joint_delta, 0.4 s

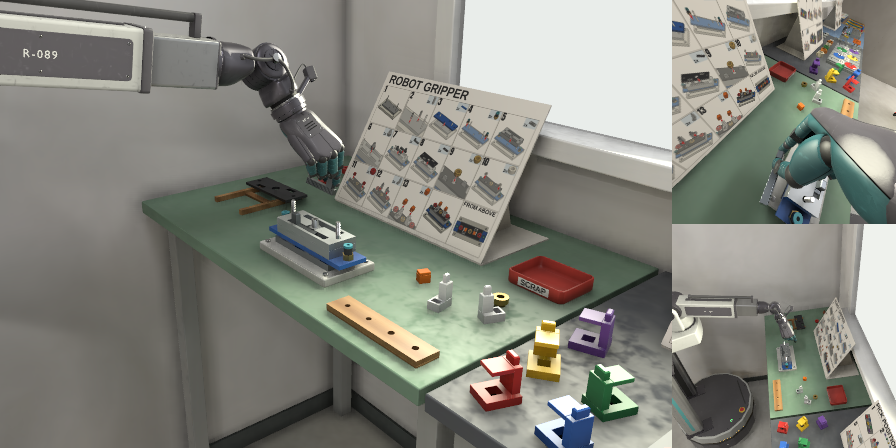R joints 20 81 95 -27 -61 97, 651 -284 128, 37 11 -92, -17 -97 -18, 0, tips 15 39 122, 16 63 122, 7 33 70, -8 28 64, -17 31 56. Torso joints 708. Base. Camera -331 -993 529, 76 53 -38, 58 -82 0

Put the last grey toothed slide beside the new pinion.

R571498482514469494500t502513495i502490497m500500500r500500499l501500501 B500500500
